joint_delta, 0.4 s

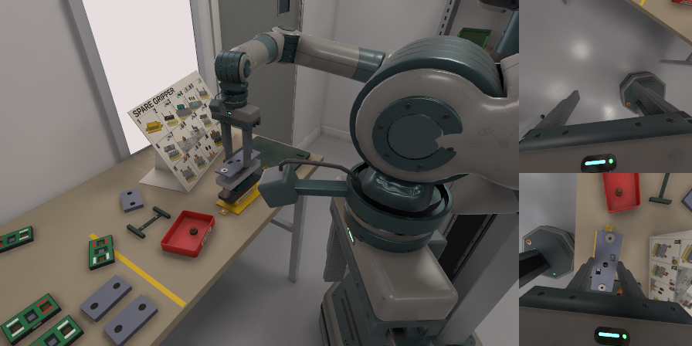R joints 100 29 -91 98 -81 92 15, 610 -117 148, 0 0 -100, 81 -59 0, 55. L joints -14 124 23 113 123 -83 33, 462 429 276, 0 0 -100, 0 -100 0, 128. Torso joints 609. Base. Camera 563 588 604, -2 -81 -59, -100 3 -1

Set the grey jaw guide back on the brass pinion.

R483501493506483487503490 B500500500
